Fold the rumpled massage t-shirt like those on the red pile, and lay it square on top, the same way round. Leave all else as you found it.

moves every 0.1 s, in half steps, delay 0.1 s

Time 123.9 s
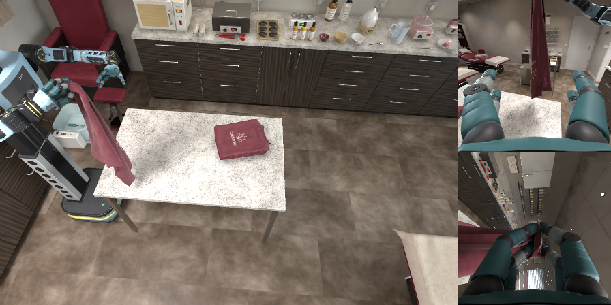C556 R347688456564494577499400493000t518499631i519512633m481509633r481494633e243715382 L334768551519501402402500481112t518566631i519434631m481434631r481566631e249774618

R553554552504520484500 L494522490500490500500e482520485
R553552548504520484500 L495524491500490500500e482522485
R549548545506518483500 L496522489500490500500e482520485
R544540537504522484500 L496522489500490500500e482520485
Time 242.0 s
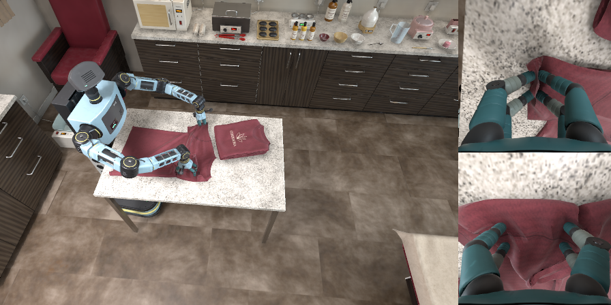C556 R436882470502600499402502518087t518449631i519552630m481551631r481449631e373804431 L454882571499600500535500406001t519511629i519494627m481493628r481509628e385826607

R496500489
Ri500500501
R498500497
hold
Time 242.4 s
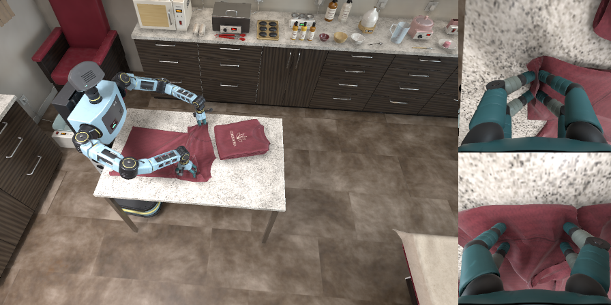C556 R436882469501600499402502518087t518449631i519552631m481552631r481449631e373804430 L454882571499600500535500406001t519511629i519494627m481493628r481509628e385826607

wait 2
R497500499499498503500i500499500
R497500499499498505500
R497500499500498507500
R499500498501500509500i500499500
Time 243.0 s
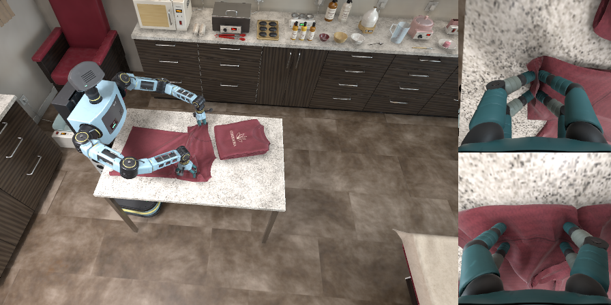C556 R436882468499600499401500517087t518449631i519552631m481552631r481449631e373804431 L454882571499600500535500406001t519511629i519494627m481493628r481509628e385826607

R498500497501500509500m500500499
R498500492500502504500
R495500487499504503500
R495500484500506500500
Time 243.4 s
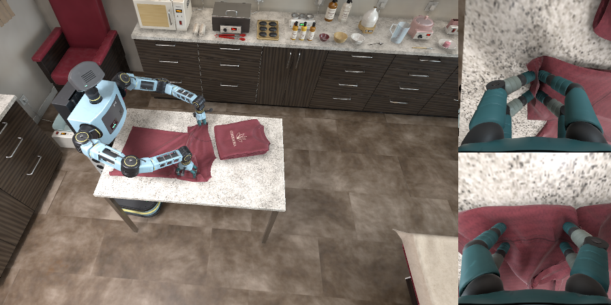C556 R436883468495600499402495518087t518449631i519551631m481552631r481449631e374804433 L454882571499600500535500406001t519511629i519494627m481493628r481509628e385826607

R493500483500506500500
R495502484500506500500
R494502485500506500500
R495502484500506500500m500500501
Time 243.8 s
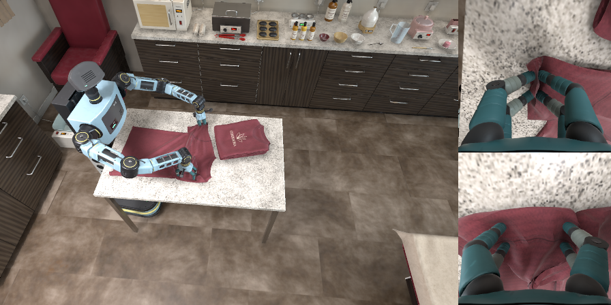C556 R435883465495600499402495521087t518449631i519551631m481552631r481449631e373804431 L454882571499600500535500406001t519511629i519494627m481493628r481509628e385826607

R495500484500506500500
R494500482500506500500
R494500485500506500500t501500500
R494500485498506501500
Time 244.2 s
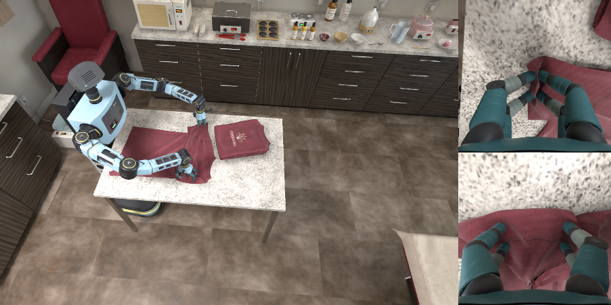C556 R435883463495600499403495524087t518449631i519551631m481552631r481449631e372804429 L454882571499600500535500406001t519511629i519494627m481493628r481509628e385826607

R495500487498506501500i500501500
hold
R497500495t500500499
R498500497
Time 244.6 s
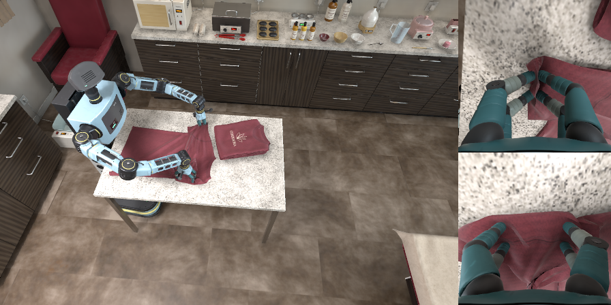C556 R434883461495600499404495527087t519449631i519551631m481552631r481449631e372804429 L454882571499600500535500406001t519511629i519494627m481493628r481509628e385826607

hold
Rr500499500
hold
Rt500504501i500498500m500499500r500502500
R496482498501500497500i500495500m500496500r500504500
R494460497500502493500t500506501m500494500r500505500
R489438493499502491500t500505500i500495500m500496500r500505500
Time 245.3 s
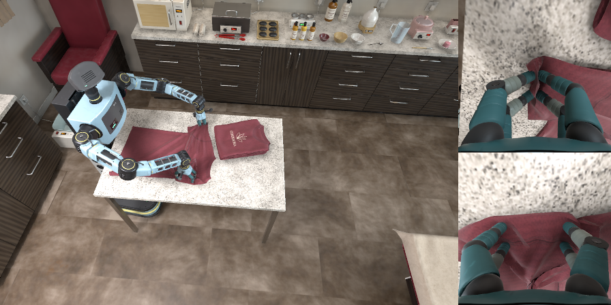C556 R434882461495600499404495527084t519451631i519551631m481551631r481450631e372804428 L454882571499600500535500406001t519511629i519494627m481493628r481509628e385826607

R481430483498504489500i500495500m500496500r500505500
R470426471499510491500t499500500i500498500m500499500r500502500
R456428461503520494500t500507500i500489500m500489500r500512500
R443428450505528497500t500499500i500499500m500498500r500501500
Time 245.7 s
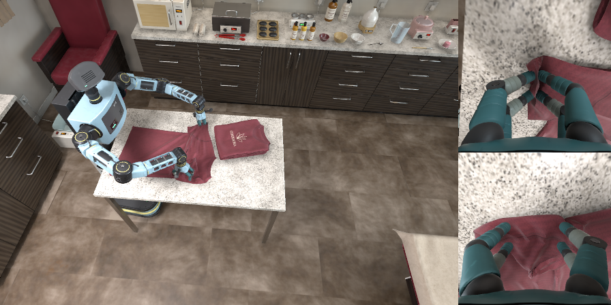C556 R431870458502600498405502531074t519455631i519545631m481546631r481455631e366797417 L454882571499600500535500406000t519511629i519494627m481493628r481509628e385826607

R433428440506532499500i500502500m500501500r500498500
R428430435504534500500i500505500m500504500
R424428433504534500500
R424428433504532500500t500498500i500502500m500502500r500497500
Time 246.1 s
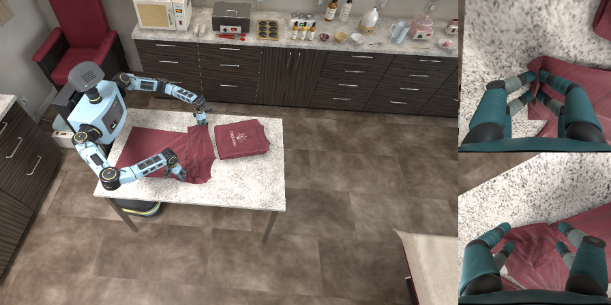C556 R422860450504600501411503545073t519455631i519544631m481545632r481456631e356793408 L454882571499600500535500406000t519511629i519494627m481493628r481509628e385826607

R423428431504532500500t500497500i500503500m500503500r500497500
R426428432504532500500t500498500i500502500r500498500
R428428431504534500500t500498500i500503500r500498500
R429428433504534500500
